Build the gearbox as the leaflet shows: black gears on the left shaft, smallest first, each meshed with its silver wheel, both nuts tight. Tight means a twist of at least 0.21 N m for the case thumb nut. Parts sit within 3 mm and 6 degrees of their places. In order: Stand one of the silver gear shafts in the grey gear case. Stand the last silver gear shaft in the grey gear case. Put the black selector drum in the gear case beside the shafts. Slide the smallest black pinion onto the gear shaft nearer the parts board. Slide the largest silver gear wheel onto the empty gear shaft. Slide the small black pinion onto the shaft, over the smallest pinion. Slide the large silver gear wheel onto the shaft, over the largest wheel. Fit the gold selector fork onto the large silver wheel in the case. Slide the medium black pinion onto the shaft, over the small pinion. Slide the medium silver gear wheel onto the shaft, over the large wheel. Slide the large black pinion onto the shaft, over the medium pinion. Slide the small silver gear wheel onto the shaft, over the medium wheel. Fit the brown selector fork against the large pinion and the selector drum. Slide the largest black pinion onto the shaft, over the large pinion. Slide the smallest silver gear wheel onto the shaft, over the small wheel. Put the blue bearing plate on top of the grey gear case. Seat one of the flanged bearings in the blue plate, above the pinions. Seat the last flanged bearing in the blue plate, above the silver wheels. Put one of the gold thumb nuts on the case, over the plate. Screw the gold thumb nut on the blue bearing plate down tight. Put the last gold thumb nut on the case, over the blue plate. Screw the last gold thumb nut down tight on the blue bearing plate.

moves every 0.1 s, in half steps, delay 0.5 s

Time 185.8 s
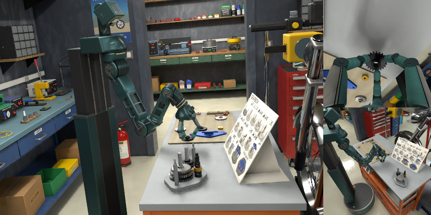C513 R518634655500600501401500517043t500471650i524514650m472516651e467627685

R488450407497514500500
R485450408498514499500
R484452407498514499500
R488466412498514499500
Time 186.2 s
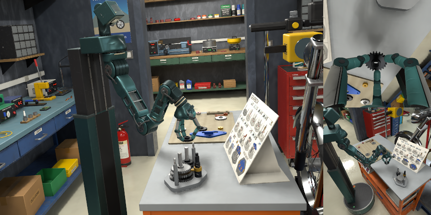C513 R517626633500600501404500529043t500470650i524514650m472516651e470620671

R492480423498512499500
R497494443500510500500
R499504464499506502500
R497506483497504500500
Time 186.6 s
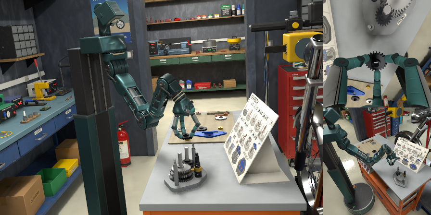C513 R514616612500600501408499539043t500470650i524514650m472516651e473609657

hold
hold
R502498501
R502500497
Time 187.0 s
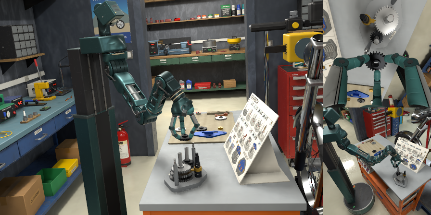C513 R513613597500600501412499547043t500470650i524514650m472516651e472600647

R502500477
R501500458
R500504456
R501512464
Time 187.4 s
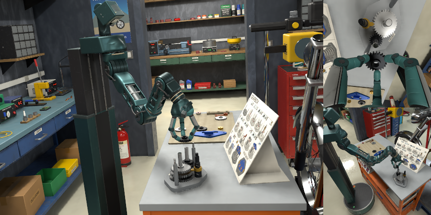C513 R512613596500600500412500548043t500470650i524514650m472516651e472599647

R500516480
R499516494
R502520501
R502520501
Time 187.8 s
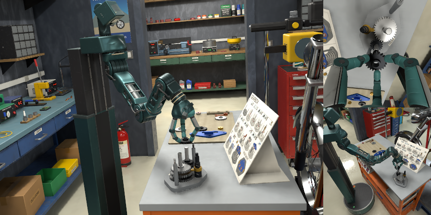C513 R513614590499600500412499548043t500470650i524514650m472516651e472597645

R499514502
hold
R500498500
hold
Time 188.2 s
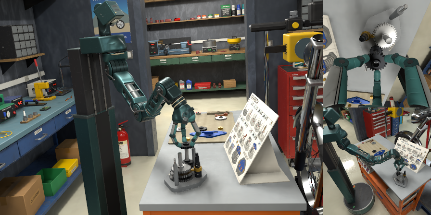C513 R513617586500600500412499548043t500470650i524514650m472516651e471595643

hold
hold
R500514500
R498532499
R497542500
